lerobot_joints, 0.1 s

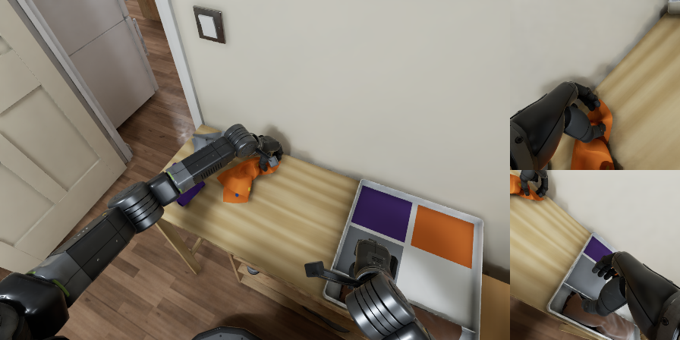R joints 55 55 -53 130 42 -87 59, 435 -207 973, 5 0 -100, 100 4 5, 58, tips 15 10 124, 21 83 125, 4 83 126, -12 83 121, -27 86 109. L joints 64 15 -53 50 43 -56 14, 688 133 861, 0 0 -100, -97 24 0, 33, tips 15 -22 124, 24 -71 125, 7 -71 125, -10 -41 66, -21 -39 60. Torso joints 312. Base. Camera 182 -123 1613, 50 31 -81, 47 -88 -5
{"right_j1.pos": 54.6, "right_j2.pos": 55.2, "right_j3.pos": -52.9, "right_j4.pos": 130.0, "right_j5.pos": 42.2, "right_j6.pos": -87.5, "right_j7.pos": 59.3, "right_grip.pos": 60, "right_thumb_x.pos": 15.3, "right_thumb_y.pos": 10.3, "right_thumb_z.pos": 124.4, "right_index_x.pos": 21.4, "right_index_y.pos": 83.0, "right_index_z.pos": 125.3, "right_middle_x.pos": 3.6, "right_middle_y.pos": 83.2, "right_middle_z.pos": 125.7, "right_ring_x.pos": -12.3, "right_ring_y.pos": 83.2, "right_ring_z.pos": 121.4, "right_little_x.pos": -27.3, "right_little_y.pos": 85.9, "right_little_z.pos": 109.4, "left_j1.pos": 64.0, "left_j2.pos": 14.5, "left_j3.pos": -52.9, "left_j4.pos": 50.1, "left_j5.pos": 42.6, "left_j6.pos": -56.5, "left_j7.pos": 14.0, "left_grip.pos": 35, "left_thumb_x.pos": 15.1, "left_thumb_y.pos": -22.4, "left_thumb_z.pos": 124.4, "left_index_x.pos": 23.9, "left_index_y.pos": -70.7, "left_index_z.pos": 125.1, "left_middle_x.pos": 6.5, "left_middle_y.pos": -70.6, "left_middle_z.pos": 125.4, "left_ring_x.pos": -9.9, "left_ring_y.pos": -40.6, "left_ring_z.pos": 65.9, "left_little_x.pos": -21.5, "left_little_y.pos": -38.6, "left_little_z.pos": 59.7, "t1.pos": 311.6, "forward.pos": 0.0, "left.pos": 0.0, "turn_left.pos": 0.0}

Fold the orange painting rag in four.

{"right_j1.pos": 54.6, "right_j2.pos": 55.2, "right_j3.pos": -52.9, "right_j4.pos": 130.0, "right_j5.pos": 42.2, "right_j6.pos": -87.5, "right_j7.pos": 59.3, "right_grip.pos": 60, "right_thumb_x.pos": 15.4, "right_thumb_y.pos": 10.1, "right_thumb_z.pos": 123.8, "right_index_x.pos": 21.3, "right_index_y.pos": 83.6, "right_index_z.pos": 125.3, "right_middle_x.pos": 3.6, "right_middle_y.pos": 83.3, "right_middle_z.pos": 125.6, "right_ring_x.pos": -12.8, "right_ring_y.pos": 83.9, "right_ring_z.pos": 121.4, "right_little_x.pos": -27.2, "right_little_y.pos": 85.9, "right_little_z.pos": 109.4, "left_j1.pos": 63.8, "left_j2.pos": 14.4, "left_j3.pos": -52.9, "left_j4.pos": 49.9, "left_j5.pos": 42.5, "left_j6.pos": -56.2, "left_j7.pos": 13.9, "left_grip.pos": 35, "left_thumb_x.pos": 15.0, "left_thumb_y.pos": -22.5, "left_thumb_z.pos": 124.4, "left_index_x.pos": 23.9, "left_index_y.pos": -70.8, "left_index_z.pos": 125.1, "left_middle_x.pos": 6.5, "left_middle_y.pos": -70.8, "left_middle_z.pos": 125.5, "left_ring_x.pos": -9.9, "left_ring_y.pos": -40.7, "left_ring_z.pos": 66.0, "left_little_x.pos": -21.3, "left_little_y.pos": -38.5, "left_little_z.pos": 59.6, "t1.pos": 311.6, "forward.pos": 0.0, "left.pos": 0.0, "turn_left.pos": 0.0}
